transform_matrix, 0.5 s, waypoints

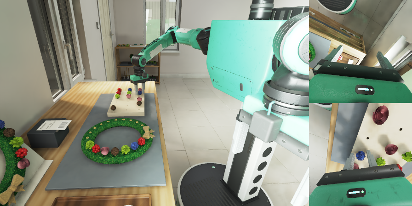R 386 -494 51, 0 0 -100, 97 26 0, 39. L 417 400 253, 0 0 -100, 0 100 0, 110. Base. Camera 676 544 485, -32 -84 -43, -94 35 1
right matrix: -0.258 0.966 -0.003 0.386 0.966 0.258 -0.002 -0.494 -0.001 -0.004 -1.000 0.051; gripper: 0.039
left matrix: -1.000 0.000 -0.002 0.417 0.000 1.000 0.001 0.400 0.002 0.001 -1.000 0.253; gripper: 0.110
base: 0.000 0.000 0.000

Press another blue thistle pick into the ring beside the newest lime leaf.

right matrix: -0.257 0.966 -0.002 0.386 0.966 0.257 -0.002 -0.493 -0.002 -0.003 -1.000 0.050
left matrix: -1.000 0.000 -0.002 0.417 0.000 1.000 0.001 0.401 0.002 0.001 -1.000 0.253
